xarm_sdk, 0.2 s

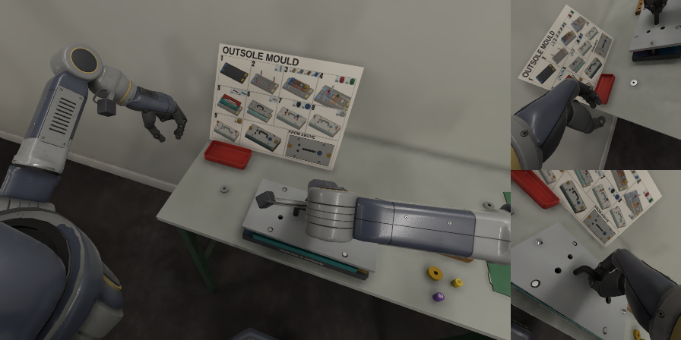R 430 3 91, 4 -8 -100, 99 11 3, 0, tips 16 43 123, 21 51 126, 5 47 122, -12 45 121, -27 53 109. L 486 402 163, 0 0 -100, -71 71 0, 24, tips 15 -27 125, 23 -66 125, 7 -66 125, -10 -40 66, -21 -39 59. Base. Camera 107 28 606, 60 22 -77, 34 -94 0
right.set_servo_cartesian([429.5, 2.5, 91.3, 178.3, 4.5, 96.1])
right.set_gripper_position(0)
right.move_thumb(16.0, 43.1, 123.1)
right.move_index(21.4, 51.2, 125.7)
right.move_middle(5.1, 46.6, 122.2)
right.move_ring(-12.2, 45.4, 120.8)
right.move_little(-27.2, 53.4, 108.8)
left.set_servo_cartesian([486.1, 401.7, 162.8, -179.8, -0.2, -135.1])
left.set_gripper_position(210)
left.move_thumb(14.9, -27.3, 124.9)
left.move_index(23.3, -65.9, 125.5)
left.move_middle(6.5, -66.2, 125.1)
left.move_ring(-9.7, -39.8, 65.8)
left.move_little(-21.0, -39.4, 59.4)
base.move(0.0, 0.0, 0.0)

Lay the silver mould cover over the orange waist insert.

right.set_servo_cartesian([428.9, 4.9, 92.7, 178.3, 4.9, 96.3])
right.move_thumb(17.9, 68.3, 111.0)
right.move_index(18.6, 28.0, 114.0)
right.move_middle(5.1, 43.2, 120.1)
right.move_ring(-11.1, 43.1, 120.1)
right.move_little(-27.2, 51.4, 107.8)
left.set_servo_cartesian([485.6, 401.5, 163.0, -179.8, -0.2, -135.1])
left.set_gripper_position(212)
left.move_thumb(15.2, -26.6, 124.8)
left.move_middle(6.5, -66.3, 125.0)
left.move_ring(-9.8, -39.9, 65.9)
left.move_little(-21.5, -39.4, 58.7)
